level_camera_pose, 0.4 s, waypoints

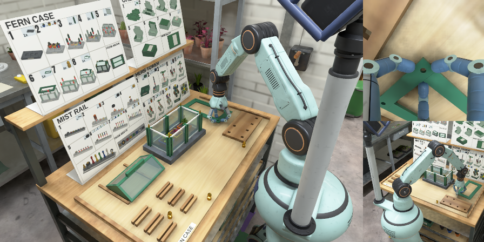R 194 790 1141, 4 100 -9, -91 7 41, 33, tips 0 -23 132, 19 11 132, -25 14 133. Base. Camera 810, 0 57 82, 100 0 0
R548697535504600491409507541033t500500500i500500500m500500500 B500500500

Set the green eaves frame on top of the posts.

R548695535502600495409504541019t500515491i480489484m522488485
